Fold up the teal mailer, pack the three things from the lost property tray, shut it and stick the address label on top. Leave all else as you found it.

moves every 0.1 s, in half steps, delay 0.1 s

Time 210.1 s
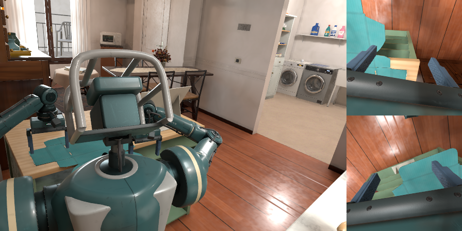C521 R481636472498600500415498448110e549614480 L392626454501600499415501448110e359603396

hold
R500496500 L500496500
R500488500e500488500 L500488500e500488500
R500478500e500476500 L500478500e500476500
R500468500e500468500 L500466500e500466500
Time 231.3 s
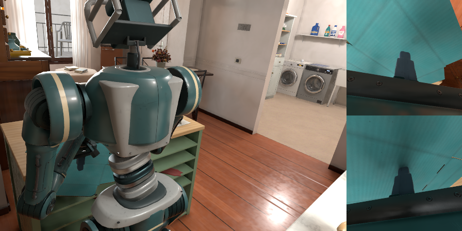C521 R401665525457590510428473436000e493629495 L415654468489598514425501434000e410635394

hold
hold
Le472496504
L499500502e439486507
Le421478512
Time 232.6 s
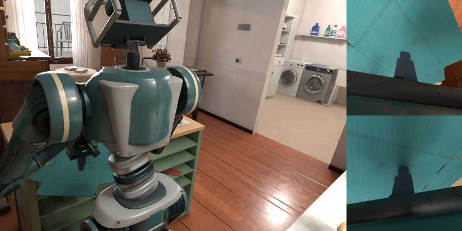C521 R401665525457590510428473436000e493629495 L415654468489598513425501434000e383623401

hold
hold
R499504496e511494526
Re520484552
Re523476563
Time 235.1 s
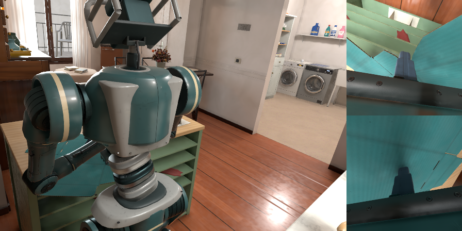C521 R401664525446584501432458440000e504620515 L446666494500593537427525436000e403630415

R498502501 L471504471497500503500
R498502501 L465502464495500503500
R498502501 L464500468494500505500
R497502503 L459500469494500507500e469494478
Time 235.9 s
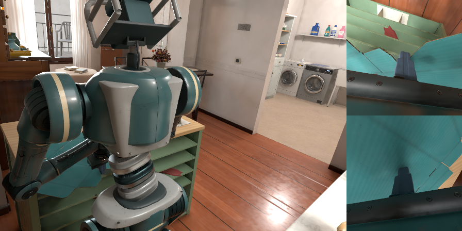C521 R400664526447584501432458440000e503620515 L432667482494594532425517436000e393629405

R497502503 L433500472495498511500
R495502503 L430500475497498511500
R495504503 L429500479497500511500
R494504505 L426498482498500512500
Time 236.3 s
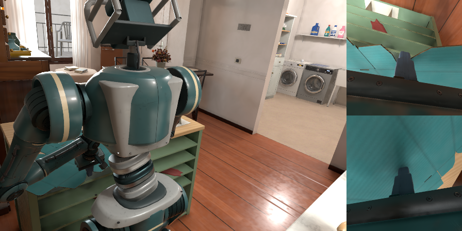C521 R399664526446584501432458440000e502619515 L419667477487595529425510434000e386625399

R496502505 L422498487498500512500
R496502505 L421498493500500513500e463474478
R494502505 L421500499503498511500e464472481
R494502505 L421494506505498510500
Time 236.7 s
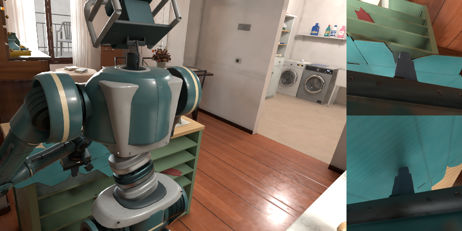C521 R398664527446584501432458440000e501619516 L403667474479593529424503435000e378621394

R495502503 L423490513508500509500
R497502503 L424488517510500509500
R497502503 L427490520510500509500
R495502503 L430494525512500510500
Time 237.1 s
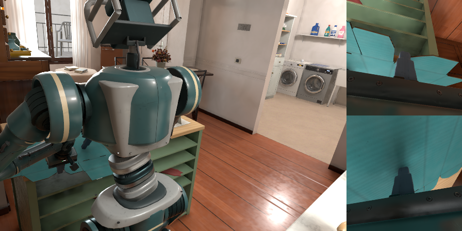C521 R397664528446584501432458440000e500619516 L387665476473590533424501435000e372615390

L436498527512500510500
R496502501 L441502528511500512500
R495502503 L448506528509500511500
R495502503 L455508526510500509500e494494507
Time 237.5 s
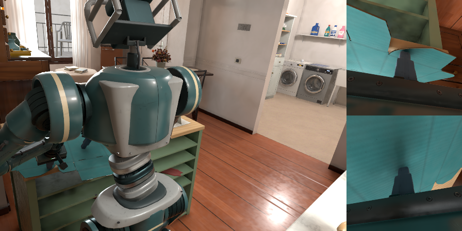C521 R396664528447584501432458440000e499618516 L374664481466585540424501435000e370613388

L457508525508500507500
R498502501 L462510524508500507500
R497502503 L470510522507498506500
L483510516
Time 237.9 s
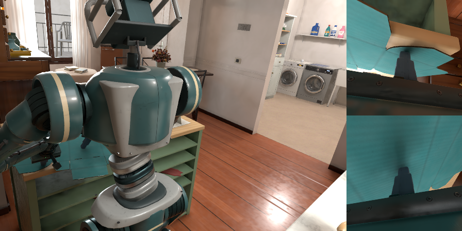C521 R396664529446584501432458440000e498618516 L365663486462580546424501435000e368611389

R498502501 L491510508
hold
hold
R495484517505500497500
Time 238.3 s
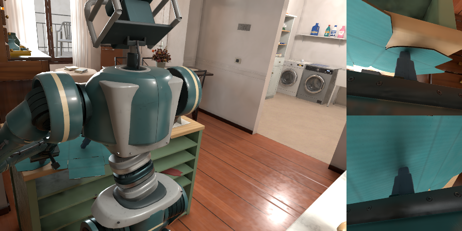C521 R396664529447584501432458440000e498618516 L363663488460578547424501434000e369612390

R494470540513502498500
R493474579526504495500e486474527
R493492608537504494500e479470527
R491500629542506492500
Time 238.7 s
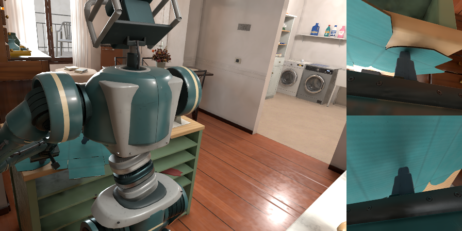C521 R395660537448585510431465437000e496615519 L363663488460578547424501434000e369612390

R490502631544506492500
R490500631544506492500
R491500621542506494500
R494512575526504495500
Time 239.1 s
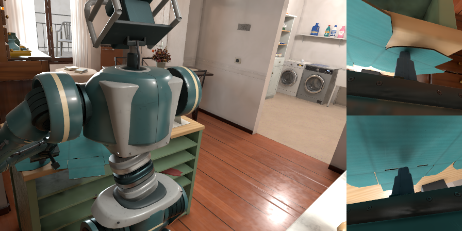C521 R393660564454580538427490433000e489609522 L363663488460578547424501434000e369612390

R498526527 L500510500500500500500
R499528502 L501508498502500501500
R501522496 L501504498505500504500
R511512493 L494504500
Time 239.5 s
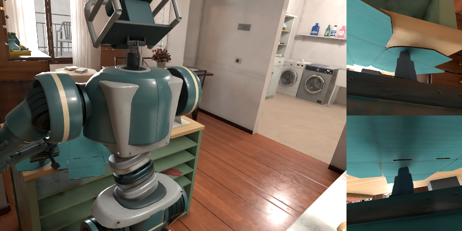C521 R392664574456576548426499433000e485608521 L363663488459578548424501435000e369612390

R524508490499500498500 L484506504
R536508486495500494500 L472506508
R541508481493500494500 L467506513
R547508476492500493500 L467506519
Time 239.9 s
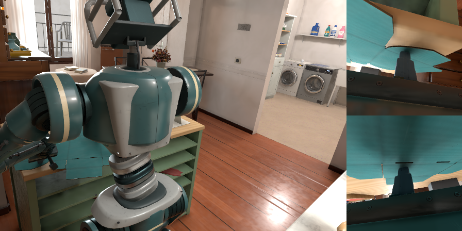C521 R396664572457577547426499433000e489610522 L360663489458576550424501435000e368612390

R552508474492502493500e549506510 L468506524
R555508469490502493500 L469506528
R556508465490500491500 L472504529
R555508462490500491500 L476506532
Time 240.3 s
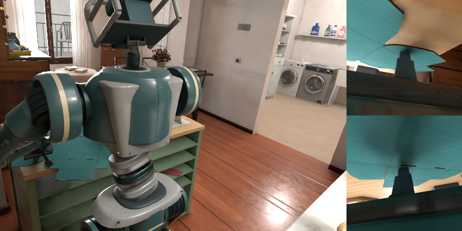C521 R406665567460581544425499434000e499611524 L353663493458576550424501435000e367611393

R553506464490500491500 L480506534
R548506466490500493500 L483506535
R540506470492500493500 L485504535e498494535
R532506478493500494500 L487506536
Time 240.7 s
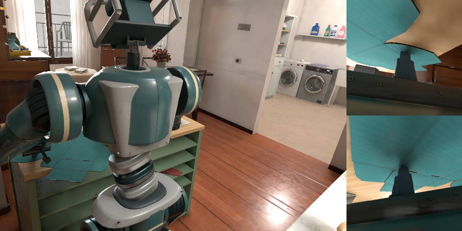C521 R416665560464585539425499434000e509612524 L348663500458576549424501434000e368610399

R523506486495500494500 L488506532
R515506492 L494506521
hold
hold
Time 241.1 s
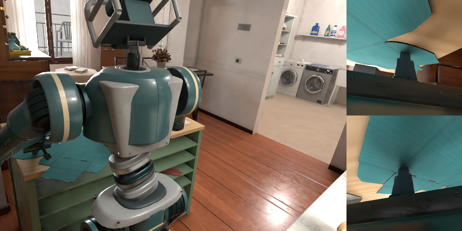C521 R421665556466587537425499433000e513613524 L346663506458576549424501434000e368609405

hold
R508490515
R517474534497500497500
R530474567
R542490590497500497500
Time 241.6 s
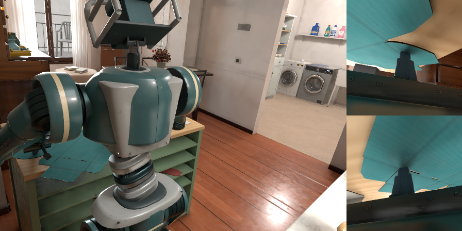C521 R423662559467587536425499434000e514611525 L346663506458576549424501434000e368610405

R550500607495500496500
R546504604495500496500e505468525
R529514565
R510526524
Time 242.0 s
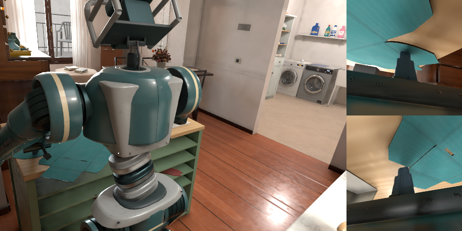C521 R433661579469589533425499433000e516605530 L346663506458576549424501434000e368610405

R499528498
R500518492
R510508480498500499500 L496504505
R520504466497500497500 L493504510
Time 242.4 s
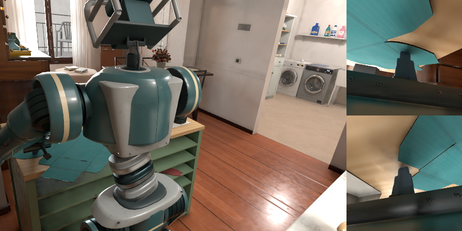C521 R434666582469589533425499434000e516606530 L346663506458576549424501434000e368610405

R529504459 L490506518
R532504455497500497500 L491506522
R538504451495500496500 L494506525
R539504445495500496500 L495506530
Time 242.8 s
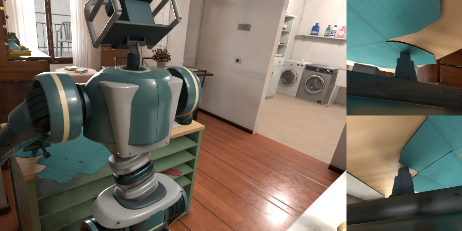C521 R440666574471590532425499434000e523606529 L344663509458576549424501434000e368609408

R544504438493500496500 L496504534
R545504434493500494500 L499504539
R541504439493500494500 L498504548
R535504446493500496500 L498504556
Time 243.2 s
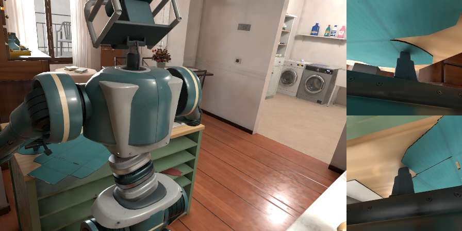C521 R448666562473592529425499434000e534605526 L343663515458576549425501434000e370609415

R532506449493500496500 L501504561
R528506448495500496500 L503504561
R524506449495500496500 L504504557
R521506452e518492497 L502506557
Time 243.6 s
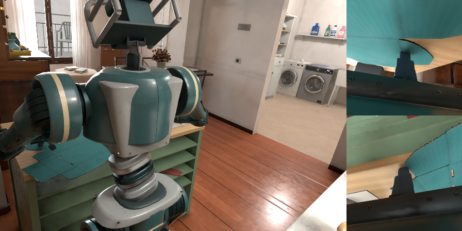C521 R455666551475593526425498434000e541604524 L342663527458576549425501434000e375607427

R511502462497498497500 L501506552
R507498469 L502504551
R504500472 L503506545
R502502478498500499500 L506504537
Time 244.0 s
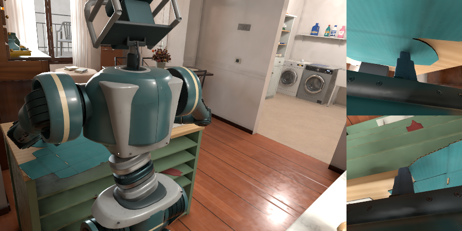C521 R458666542477594524425498433000e544603523 L343663538458576549424501435000e382602441

R507502492 L504496520
R511498505 L503486505
R512494510497502503500 L504470478499500496500
R508492507495502509500 L511458457498502491500e440514434
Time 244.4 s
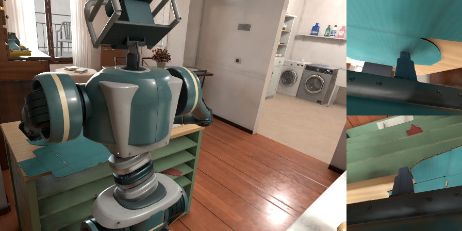C521 R460666540477595523425498433000e546603523 L343662542458577549424501435000e385600446

R507492504495500511500 L514456446497502489500e438510427
R507492504494500513500 L518458441497500489500
R507492504492500514500 L530474421501502484500
R507488504490502518500 L542488396504502478500
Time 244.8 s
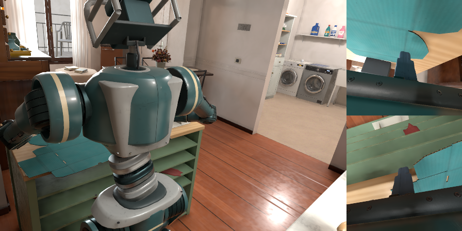C521 R462665541470593520425490434000e550599523 L346654532464580548424505435000e374602432

R507486504490502520500 L549498377508502473500
R509484505487502521500 L554498368509504469500e467514352
R510482507487502523500 L556498362510504467500e473496346
R510482507486502525500 L555496358510504467500e481480342
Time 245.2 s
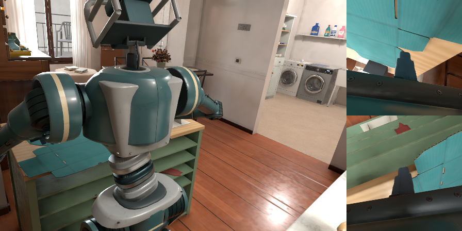C521 R463662542458590513427475437000e557592522 L356652509479582553425522437000e366607405

R513482506486500525500 L554496355510504467500e489464342
R515482507487500523500 L554498353510504467500e495442342
R512482508489502522500 L548506368509504471500e501430365
R508484507490502518500 L539518399507504477500
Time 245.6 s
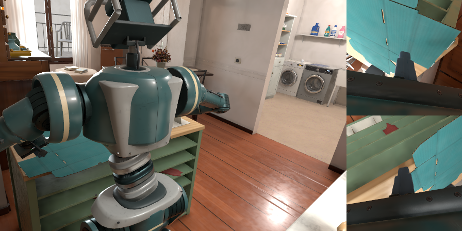C521 R466658544443582505433456440000e563583522 L367652479499581559431543441000e363600372

R505490506494502513500 L525520438505502485500
L511512472
R500500500
hold
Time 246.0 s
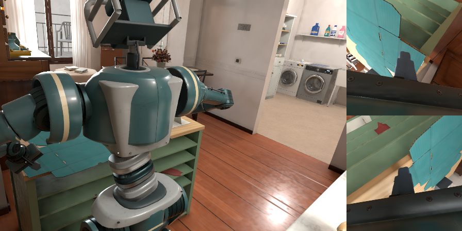C521 R467655545435576502436447444000e565579521 L372655464509578562436552444000e364591358

hold
R488518507494488505500 L517516493506488495500
R473536513488478511500 L533532487512478489500
R470544502486480512500 L537544496511486484500
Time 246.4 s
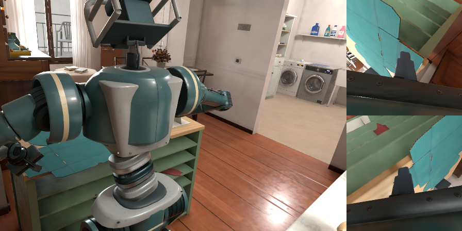C521 R465658545434575496441445442000e564581521 L375657463508576564440555442000e365592358

R473544486488488507500 L527548514507498485500
R474546474490492499500 L524550526502504488500
R473548471493494496500 L525548528496506493500
R478540475495496494500 L522540523495506494500
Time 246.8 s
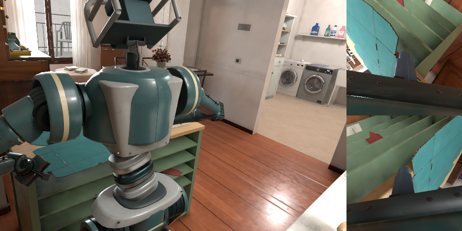C521 R459667542432571484448437442000e557594521 L380667466513573567447563443000e369599359

R485526481497496497500 L518528518497504497500
R491508487 L511510512
R496494493500502500500 L507492506499500502500
R499480498506504500500 L503478503498498506500
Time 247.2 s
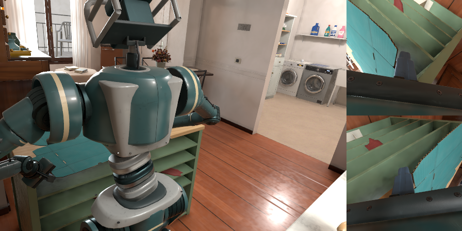C521 R456672539433572481448437442000e553599520 L384672469516574565447562443000e370605364

R499470498509504497500 L504470501497496510500
R493460496514504496500 L507460506496494513500
R483452493518506495500 L511452512493494517500
R472448488524504490500 L516450522489496522500
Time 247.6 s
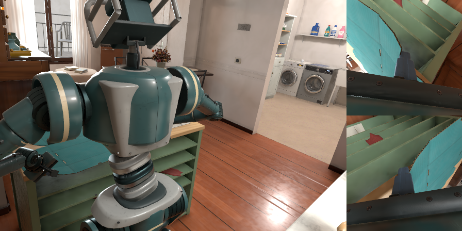C521 R456665538435575490444443439000e556594521 L384664470508577564444556439000e371605363

R463450483527504485500 L521452529486496527500
R454456478530504482500 L524456538481496530500
R449464476530502482500 L530464545478496531500
R447474476529502481500 L532474547477498527500e516542613
